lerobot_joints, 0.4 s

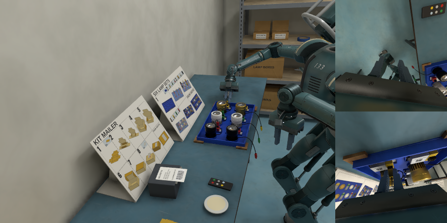R joints 69 71 -87 90 -53 54 -75, 475 -293 851, 17 67 -72, -97 25 1, 12. L joints 69 85 -56 132 -82 101 92, 310 335 979, 0 0 -100, 70 -71 0, 39. Torso joints 357. Base. Camera 576 1215 1605, 16 -87 -47, -99 -13 -10
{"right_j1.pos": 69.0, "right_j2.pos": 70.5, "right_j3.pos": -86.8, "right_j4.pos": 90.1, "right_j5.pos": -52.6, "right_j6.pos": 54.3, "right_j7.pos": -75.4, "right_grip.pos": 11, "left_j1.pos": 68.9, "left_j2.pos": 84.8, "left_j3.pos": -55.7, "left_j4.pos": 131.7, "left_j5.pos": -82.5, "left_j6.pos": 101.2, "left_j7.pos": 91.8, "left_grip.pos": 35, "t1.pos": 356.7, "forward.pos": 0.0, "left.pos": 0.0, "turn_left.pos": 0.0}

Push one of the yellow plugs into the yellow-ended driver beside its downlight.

{"right_j1.pos": 68.0, "right_j2.pos": 69.8, "right_j3.pos": -87.2, "right_j4.pos": 89.2, "right_j5.pos": -52.8, "right_j6.pos": 53.7, "right_j7.pos": -76.1, "right_grip.pos": 0, "left_j1.pos": 69.1, "left_j2.pos": 84.3, "left_j3.pos": -55.6, "left_j4.pos": 131.5, "left_j5.pos": -82.5, "left_j6.pos": 101.6, "left_j7.pos": 92.0, "left_grip.pos": 35, "t1.pos": 356.1, "forward.pos": 0.0, "left.pos": 0.0, "turn_left.pos": 0.0}
